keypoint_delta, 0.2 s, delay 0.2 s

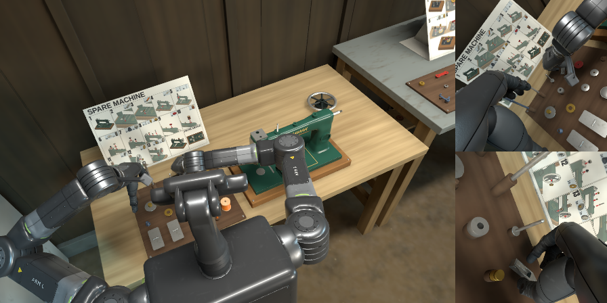R -240 1014 778, 15 97 21, -83 0 56, 13, tips 15 27 124, 15 66 126, 6 44 74, -10 40 66, -22 39 60. L -318 770 550, 0 100 0, -6 0 -100, 96, tips 15 12 123, 21 -106 124, 4 -106 125, -13 -107 122, -28 -104 102. Base. Camera 1036, -6 75 66, 100 8 0

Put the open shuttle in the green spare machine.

R500506500496500502503500497t500501500i500499500m500500500r500501499l500500500 L500500500500500500500500500t500500500m500500500
